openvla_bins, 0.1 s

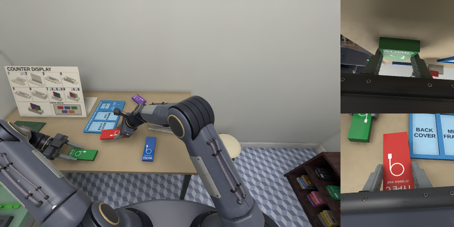R -274 98 729, -72 45 53, -5 -79 61, 52. L -463 199 697, 79 46 42, 7 -73 68, 52. Base. Head 2 47. Camera 1466, 0 -68 -73

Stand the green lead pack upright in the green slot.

133 124 127 134 130 118 108 128 128 128 128 128 128 107 128 128 128 128 128
